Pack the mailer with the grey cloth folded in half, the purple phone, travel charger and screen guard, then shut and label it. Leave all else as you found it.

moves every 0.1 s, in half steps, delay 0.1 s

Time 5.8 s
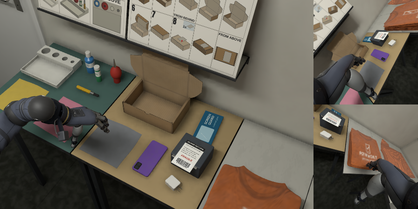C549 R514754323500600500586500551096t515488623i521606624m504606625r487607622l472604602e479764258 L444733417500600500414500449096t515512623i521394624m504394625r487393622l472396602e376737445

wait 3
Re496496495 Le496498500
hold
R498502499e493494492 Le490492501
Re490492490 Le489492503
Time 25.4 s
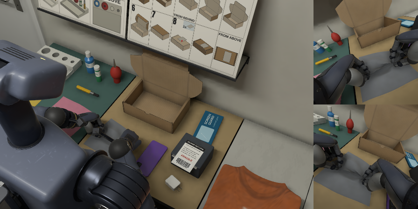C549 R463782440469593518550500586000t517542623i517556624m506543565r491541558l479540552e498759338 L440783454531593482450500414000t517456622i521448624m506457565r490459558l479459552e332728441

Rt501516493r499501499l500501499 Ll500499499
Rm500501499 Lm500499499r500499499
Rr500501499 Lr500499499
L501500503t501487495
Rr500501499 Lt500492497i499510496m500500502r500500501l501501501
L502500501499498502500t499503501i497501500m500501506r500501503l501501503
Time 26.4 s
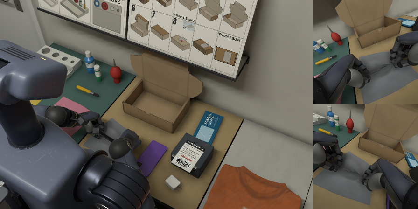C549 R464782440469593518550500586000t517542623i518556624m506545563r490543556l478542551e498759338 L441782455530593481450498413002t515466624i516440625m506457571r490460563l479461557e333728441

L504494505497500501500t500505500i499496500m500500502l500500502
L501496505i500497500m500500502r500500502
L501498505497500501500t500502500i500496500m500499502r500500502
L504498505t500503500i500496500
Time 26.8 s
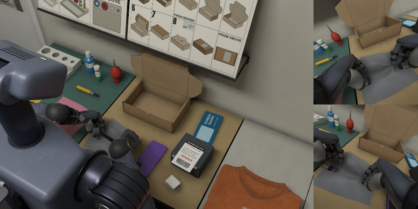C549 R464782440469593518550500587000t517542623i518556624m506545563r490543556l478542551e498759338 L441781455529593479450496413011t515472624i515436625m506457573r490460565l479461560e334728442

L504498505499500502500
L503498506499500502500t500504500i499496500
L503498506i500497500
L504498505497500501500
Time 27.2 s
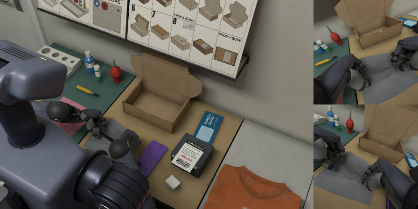C549 R464782440469593518550500587000t517542623i518556624m506545563r490543556l478542551e498759338 L442780456528593478450495413017t515476624i515431625m507456574r490460566l479461560e335728444

hold
hold
hold
L502504501t500502500i499498500
L503510502503502499500
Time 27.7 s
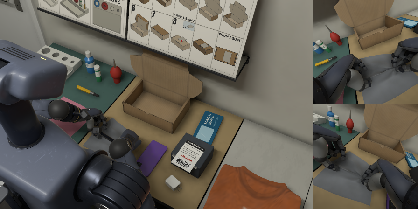C549 R464782440469593518550500587000t517542623i518556624m506545563r490543556l478542551e498759338 L442780457528593477450494413019t515477624i515430625m507456574r490460566l479461560e335728444

L503514502504502498500i500498500
L503514502
L503512502
hold
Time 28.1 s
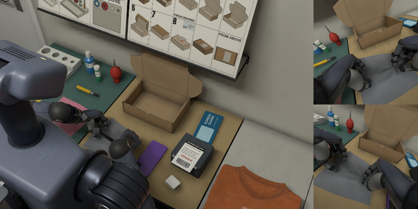C549 R464782440469593518550500586000t517542623i518556624m506545563r490543556l478542551e498759338 L443782457529593479450496414021t514478624i515429625m507456574r490460566l479461560e335729443

hold
L501508498
Li500496501
L501506498t501500500
hold
Li499495502
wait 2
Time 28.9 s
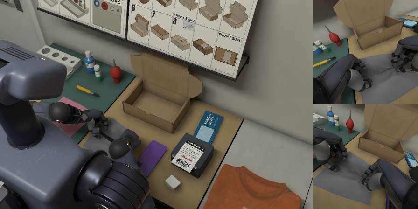C549 R464782440469593518550500586000t517542623i518556624m506545563r490543556l478542551e498759338 L443782457530593479450497414021t515478624i515430625m507456574r490460566l479461560e336729443

Li500494501
hold
L500508500500500500500
L498508499503500499500t500498500i500496500
L499506497i499497500
L498506496i500502500
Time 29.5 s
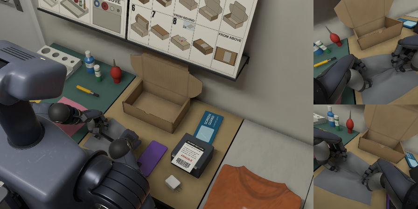C549 R464782440469593518550500586000t517542623i518556624m506545563r490543556l478542551e498759338 L443782457530593481450499414021t515478624i515429626m507456574r490460566l479461560e335729442

L498506496t500494499i501509498m500500499r500500499l500500499
L496506495t501489498i502516497m500500497r500500497l500500497
L497506494t501483495i502521494
L498504496t501482494i502517494m500500497r500500497l501500497
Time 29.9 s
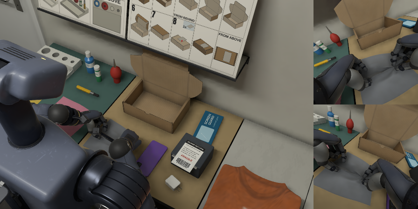C549 R464782440469593518550500586000t517542623i518556624m506545563r490543556l478542551e498759338 L442782456530593481450499414011t516472624i516437624m507456573r490460565l479461559e335729442

L498502496t501487496i502511496m500500497r500500497l501499498
L498500496t500494499i501505499m500500497r500500497l501499498
L499502497t499500501i499500501m500500497r500500497l500500498
L500506496i499499501m500500497r500500497l500500498
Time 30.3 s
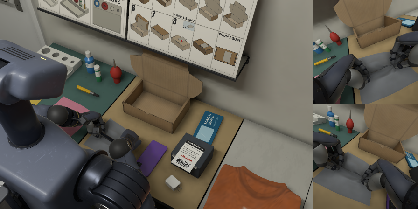C549 R464782440469593518550500586000t517542623i518556624m506545563r490543556l478542551e498759338 L442783455530593481450498414000t517462621i518447622m507456569r490460561l479460555e334729441

L499508495t500499500i500501500m500500497l500500498
L499508495t500497500i501504500m500500497r500499498l500499498
Lt500496499i501507498m500500497
Lt500493498i501509497r499499499l500499499
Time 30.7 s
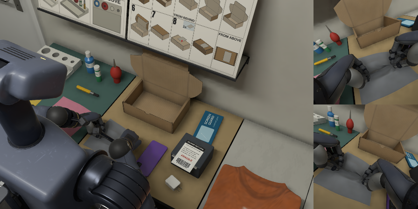C549 R464782440469593518550500586000t517542623i518556624m506545563r490543556l478542551e498759338 L442783454530593481450499414000t516461621i517446623m507456565r490460558l479460553e334729441

Lt501490497i502512496m500499498r499499499l500499499
Lt501488496i502514495
Lt501486495i502515494r500499499
Li503516493r500498499
Lt501485494
hold
L499502502t501487495i502514494m500500501r500500501
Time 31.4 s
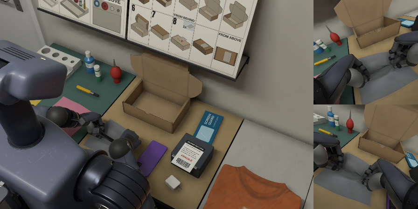C549 R464782440469593518550500586000t517542623i518556624m506545563r490543556l478542551e498759338 L442782454530593481450499414000t516461622i517447624m507455562r490457556l478458551e334729441

L497502501497500501500t500495499i501505498m500501505r500501502l501501503
L499502502497500501500t499505501i499494501m499501509r500501505l501502507
L501498503496500502500t499509502i498490502m499501509r500502505l500502505
L501496505494500503500t499512502i498487502
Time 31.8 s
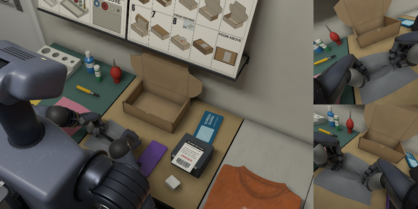C549 R464782440469593518550500586000t517542623i518556624m506545563r490543556l478542551e498759338 L441782454530593480450497414000t516461623i516446624m507456568r490458559l479460554e334729441

L503494506494500503500i499488501m500500503r500500502l500500502
L504496509495500504500t500505500i499489500r500500502
L505496507494500503500i499495500r500500502
L503496506494500503500t500502500i499500500r500500502l500500501
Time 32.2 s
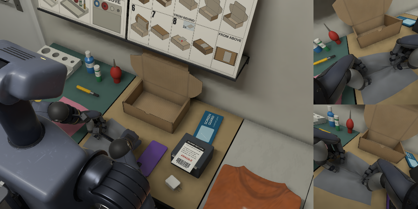C549 R464782440469593518550500586000t517542623i518556624m506545563r490543556l478542551e498759338 L442781455527593476450493414014t515473624i515431625m506456574r490459563l478461558e335728443

L504498509496500502500i500502500r500500502
L506500510496500502500
L506500510r500501501
L506500510497500501500t500501500r500501501
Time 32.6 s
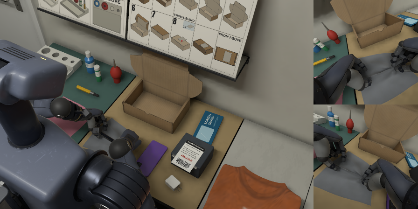C549 R464782440469593518550500586000t517542623i518556624m506545563r490543556l478542551e498759338 L443781457526593472450488414016t515474624i515431626m506456574r490459565l478461559e337728445

L505500507496500502500
L503502506496500502500
hold
L501504503
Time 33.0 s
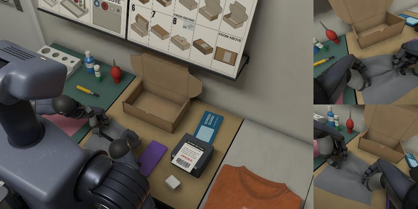C549 R464782440469593518550500586000t517542623i518556624m506545563r490543556l478542551e498759338 L444781458524592470450486414017t514475624i515431626m506456574r490460566l478461559e338728447

L501508503
L499508502
L500508500i500499500
hold
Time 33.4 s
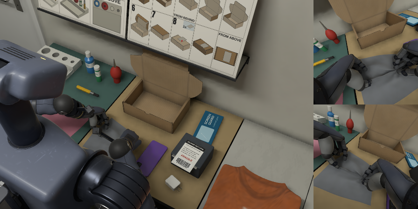C549 R464782440469593518550500586000t517542623i518556624m506545563r490543556l478542551e498759338 L444781459525592471450486414016t514475624i515432625m506456574r490460566l478461559e339728447

hold
Li500498501
Li499497501
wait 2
Li499496501
L498506496
L495506493
L494506490
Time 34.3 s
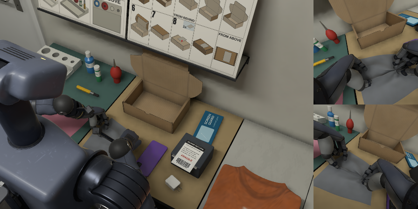C549 R464782440469593518550500586000t517542623i518556624m506545563r490543556l478542551e498759338 L444781459525592471450486414017t514475624i515431626m506456574r490460566l478461559e338728447

L493508489i500498500
L491508488
L491508488i500502499
L491506488i500504499
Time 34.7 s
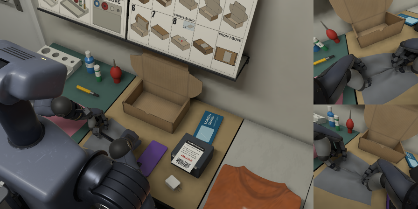C549 R464782440469593518550500586000t517542623i518556624m506545563r490543556l478542551e498759338 L442781457525592471450487414019t514475624i515426626m506456574r490460566l478461559e337728446

L493506489i500504499
L493504489i500504500
L493504489
L494504490i499503500
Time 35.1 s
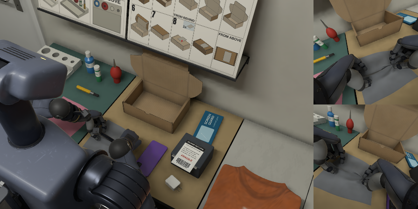C549 R464782440469593518550500586000t517542623i518556624m506545563r490543556l478542551e498759338 L441781454525592471450486414017t514475624i515430625m506456574r490460566l478461559e336728445

L494506490
L494506490
hold
hold
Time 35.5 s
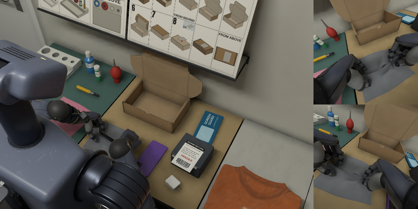C549 R464782440469593518550500587000t517542623i518556624m506545563r490543556l478542551e498759338 L440781452525592471450486414017t514475624i515431625m506456574r490460566l478461559e335727444

Li500502500
hold
L500506500t501498500i501503500l501500500
L501506503502500501500t501491498i501510498m500500499r500500498l501500499
L502506504505500499500t502485496i502515496m500500497r500500497l501500497
L504506505507500495500t502481494i503519494m500500497r500500497
L504504505510500494500t501488497i502511497m500500497r500500497l501500498
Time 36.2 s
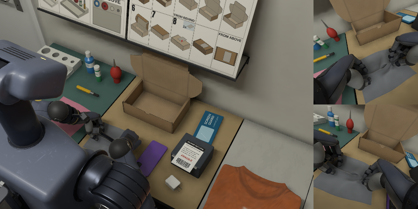C549 R464782440469593518550500587000t517542623i518556624m506545563r490543556l478542551e498759338 L440782453525593473450488414003t516467623i516440624m506456572r490460564l479460558e335728443

L501502503510500494500t500492498i501507498m500500497r500500497l500500498
L500504500508500493500t501490497i501508497m500500497r500500497l500500498
L500506500t501491497i501508497m500500497r500500497l500500498
L502506501t501489496i502511496m500500497r500499497l500499498
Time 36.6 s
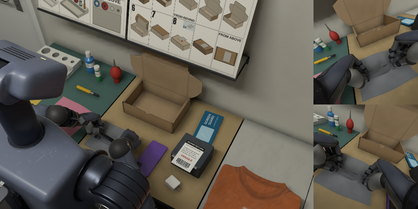C549 R464782440469593518550500587000t517542623i518556624m506545563r490543556l478542551e498759338 L441783453529593479450497414000t516460622i517446623m506456568r490460561l479460555e333729441

L503506499t501487495i502512495m500500497l500499498
Li502513495m500500497r500499498l500499498
Lt501487496i501512495m500499498
Li501513495m500499498r500499499l500499499
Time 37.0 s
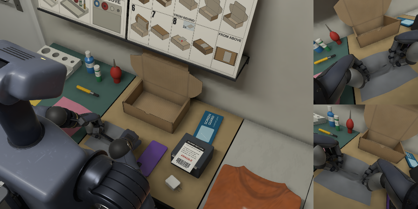C549 R464782440469593518550500586000t517542623i518556624m506545563r490543556l478542551e498759338 L441783453530593480450498414000t516460622i518446623m506456565r490459558l478459552e333729440

Lt501486495l500499499
Li502514494r499499499
Lt502485494i503515494r499499499
L499506502
Lr500499499
hold
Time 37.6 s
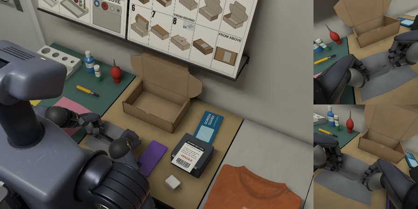C549 R464782440469593518550500586000t517542623i518556624m506545563r490543556l478542551e498759338 L441782454530593480450497414000t516460622i518446624m506455563r490458556l478458551e333729440

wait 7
R502502501 L501502498
R502496501 L501496498502500501500
R502486501 L502486501
R500478500t500513495i501486495 L502476501t500487496i500512495
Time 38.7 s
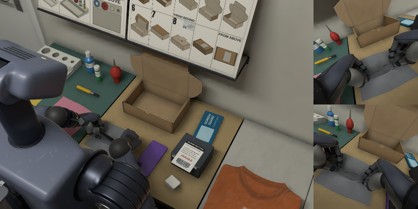C549 R464782440469594518550500586000t517542623i518556624m506545563r490543556l478542551e498759339 L441782453529594480450498414000t517460622i518446624m506455563r490457556l478458551e333729440

R502474501t499507498i500493498 L500472500501500498500t499493498i499506498
R502474501t499505498i500494498 L500474500503500499500t500495499i500505499
R503472502499498502500t500506498 L503474502503502499500
R505472503498496499500 L505472503502504501500
